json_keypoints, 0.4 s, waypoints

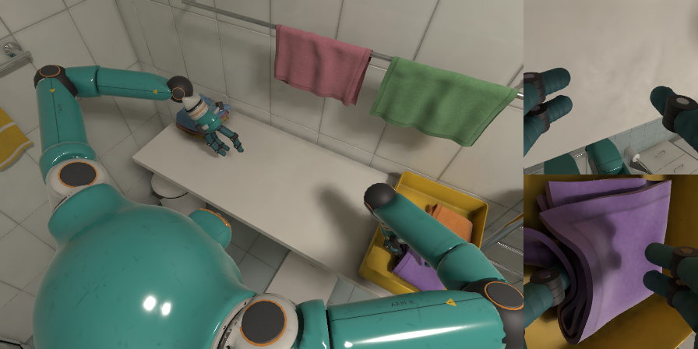R 461 -415 908, 10 -60 -79, 5 -79 61, 50, tips 0 -34 146, 12 33 146, -12 33 146. L 439 181 976, 15 -54 -83, 5 -83 55, 59, tips 0 39 145, 12 -38 147, -12 -37 147. Base. Camera -11 -280 1667, 48 37 -79, 58 -81 -2
{"right": {"points": [448.3, -342.6, 1003.2, 459.2, -386.8, 886.8, 462.3, -442.4, 929.2], "thumb": [0.0, -34.2, 145.5], "index": [11.5, 33.2, 146.5], "middle": [-11.5, 32.6, 146.1]}, "left": {"points": [421.2, 246.4, 1074.8, 441.0, 148.2, 997.6, 437.3, 214.2, 953.6], "thumb": [0.0, 38.9, 145.4], "index": [11.5, -37.7, 146.5], "middle": [-11.5, -37.4, 146.5]}, "base": [0.0, 0.0, 0.000]}

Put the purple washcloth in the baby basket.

{"right": {"points": [455.1, -355.7, 1057.8, 464.5, -375.0, 934.1, 468.3, -440.8, 966.5], "thumb": [0.0, -35.7, 144.9], "index": [11.5, 34.3, 146.4], "middle": [-11.5, 34.7, 147.1]}, "left": {"points": [420.9, 246.3, 1075.4, 440.8, 147.9, 998.4, 437.1, 214.4, 954.1], "thumb": [0.0, 38.7, 145.4], "index": [11.5, -37.5, 146.6], "middle": [-11.5, -37.8, 146.6]}, "base": [-0.1, 0.1, 0.000]}
